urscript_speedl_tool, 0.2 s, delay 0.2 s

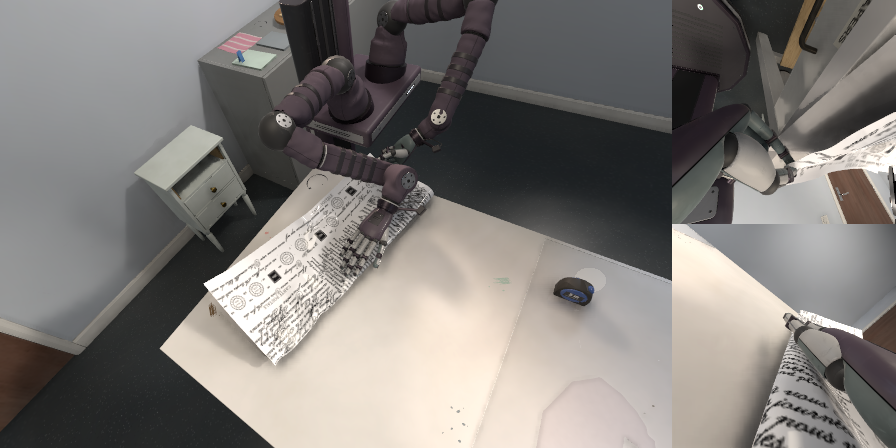R -5 879 486, -21 93 -29, -56 -36 -74, 32, tips 62 118 82, 27 160 110, 4 171 116, -18 162 111, -41 136 96. L 31 817 816, -92 -12 -38, 18 -98 -12, 0, tips 12 -34 140, 16 -42 141, 7 -38 65, -9 -36 58, -23 -35 52. Camera 1754, -11 81 57, 99 13 0

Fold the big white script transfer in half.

speedl(in_tool([-0.004, -0.036, 0.061, 0.00, 0.00, 0.00]), a=5) # right
rq_move(184) # right
set_thumb([0.000, 0.000, 0.000]) # right
set_index([0.000, 0.000, 0.000]) # right
set_middle([0.000, 0.000, 0.000]) # right
set_ring([0.000, 0.000, 0.000]) # right
set_little([0.000, 0.000, 0.000]) # right
speedl(in_tool([0.000, 0.000, 0.000, 0.00, 0.00, 0.00]), a=5) # left
rq_move(255) # left
set_thumb([0.000, 0.000, 0.000]) # left
set_index([0.000, 0.000, 0.000]) # left
set_middle([0.000, 0.000, 0.000]) # left
set_ring([0.000, 0.000, 0.000]) # left
set_little([0.000, 0.000, 0.000]) # left
